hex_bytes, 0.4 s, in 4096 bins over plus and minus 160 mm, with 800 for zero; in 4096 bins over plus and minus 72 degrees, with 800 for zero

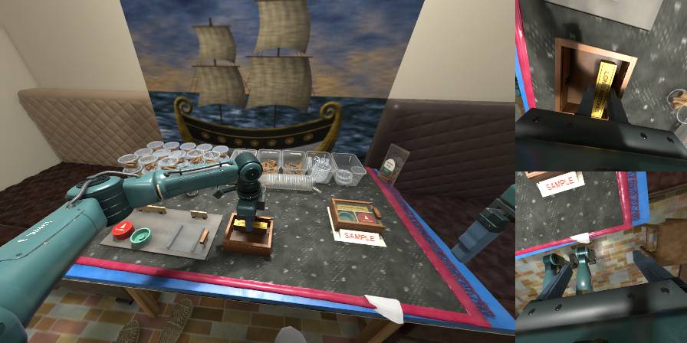R 377 260 155, 0 100 0, 99 0 -15, 110. L -23 449 382, 1 100 0, 16 0 99, 23. Base. Camera 496, 0 55 83, 100 0 0

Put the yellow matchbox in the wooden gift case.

80080080080080080000080080588A800800800A9A800800800
